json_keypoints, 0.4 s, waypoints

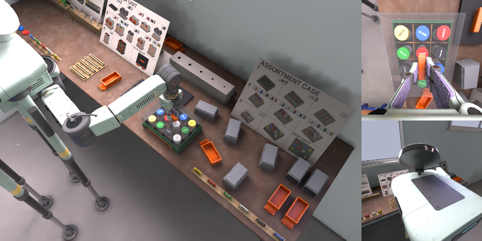R 514 -437 109, 0 0 -100, 100 2 0, 16. Base. Camera 11 -953 1143, 41 38 -83, 68 -74 0
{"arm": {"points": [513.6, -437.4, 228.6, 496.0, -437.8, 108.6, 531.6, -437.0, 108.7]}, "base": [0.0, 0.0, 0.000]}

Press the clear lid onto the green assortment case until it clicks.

{"arm": {"points": [514.2, -436.8, 216.4, 500.2, -437.1, 96.4, 528.8, -436.4, 96.5]}, "base": [0.0, -0.2, 0.000]}
